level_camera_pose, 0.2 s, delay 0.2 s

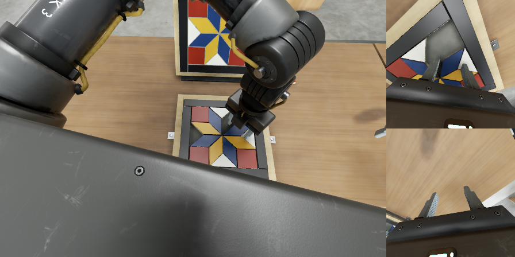R 517 418 151, -1 100 0, 80 0 -60, 62. L 137 472 212, 0 100 0, 67 0 -74, 52. Base. Head 14 66. Camera 506, 0 91 41, 100 0 0
R629605288499600500580500440062 L534618303500600500567500426052 B500500500 E500500

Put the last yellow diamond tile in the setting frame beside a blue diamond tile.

L534618303500600500568500426050
